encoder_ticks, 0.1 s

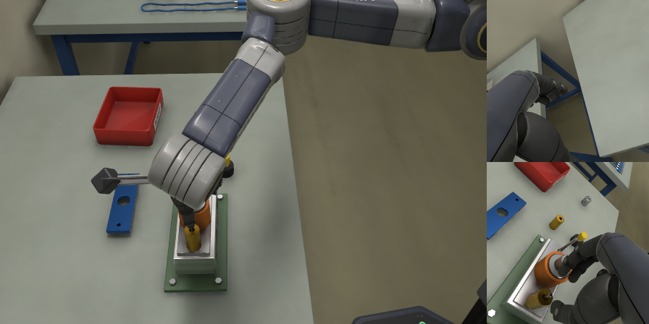R joints 8 89 -98 61 73 -115 146, 541 -131 166, 0 -1 -100, -10 -99 1, 30, tips 15 24 124, 24 69 125, 6 70 125, -10 41 66, -21 39 59. L joints 69 61 -48 123 59 -107 25, 413 304 275, 0 0 -100, -100 0 0, 96, tips 15 12 123, 21 -106 124, 4 -106 125, -13 -107 122, -28 -104 102. Torso joints 612. Base. Camera 540 358 760, -12 -69 -71, -98 18 -1
2134,3065,937,2746,2882,741,3713,30,15,24,124,24,69,125,6,70,125,-10,41,66,-21,39,59,2833,2741,1506,3447,2717,827,2337,96,15,12,123,21,-106,124,4,-106,125,-13,-107,122,-28,-104,102,612,0,0,2048

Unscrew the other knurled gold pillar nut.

2128,3066,929,2741,2889,749,3714,30,14,24,124,24,70,125,6,70,126,-10,40,66,-21,39,59,2833,2741,1506,3447,2717,827,2337,96,15,12,123,21,-106,124,4,-106,125,-13,-107,122,-28,-104,102,612,0,0,2048
